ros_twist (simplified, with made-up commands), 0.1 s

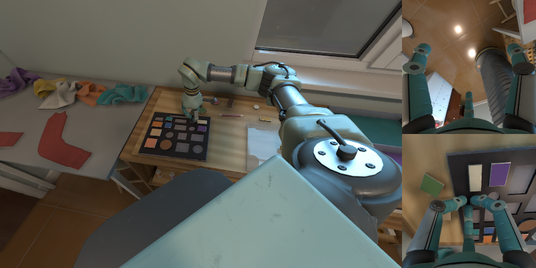R 518 -287 45, 0 0 -100, -27 96 0, 11, tips 0 -13 147, 11 6 146, -12 6 147. L 425 511 342, -1 0 -100, 70 -71 0, 142, tips 0 82 147, 71 -41 147, -71 -41 147. Base. Head -34 54. Camera 86 -39 600, 48 -33 -81, -56 -83 0

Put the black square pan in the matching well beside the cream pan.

right_twist: {linear: {x: -0.001, y: -0.006, z: 0.043}, angular: {x: 0.00, y: 0.00, z: 0.00}}
right_gripper: {position: 0.011}
right_thumb: {thumb_x: 0.000, thumb_y: 0.000, thumb_z: 0.000}
right_index: {index_x: 0.000, index_y: 0.000, index_z: 0.000}
right_middle: {middle_x: 0.000, middle_y: 0.000, middle_z: 0.000}
left_twist: {linear: {x: 0.000, y: 0.000, z: 0.000}, angular: {x: 0.00, y: 0.00, z: 0.00}}
left_gripper: {position: 0.142}
left_thumb: {thumb_x: 0.000, thumb_y: 0.000, thumb_z: 0.000}
left_index: {index_x: 0.000, index_y: 0.000, index_z: 0.000}
left_middle: {middle_x: 0.000, middle_y: 0.000, middle_z: 0.000}
cmd_vel: {linear: {x: 0.000, y: 0.000}, angular: {z: 0.00}}
head: {pan: 0.00, tilt: 0.00}
